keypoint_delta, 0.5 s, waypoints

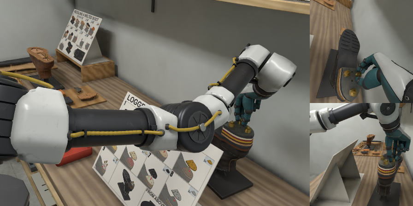R 290 420 764, 0 100 0, -7 0 100, 16, tips 15 31 125, 24 62 126, 7 62 126, -10 41 66, -21 39 59. Base. Camera 658, 2 44 90, 100 -4 0

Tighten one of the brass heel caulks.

R499500500498501515504501483t502520494i498488496m499490495r500500497l500500497 B500500500
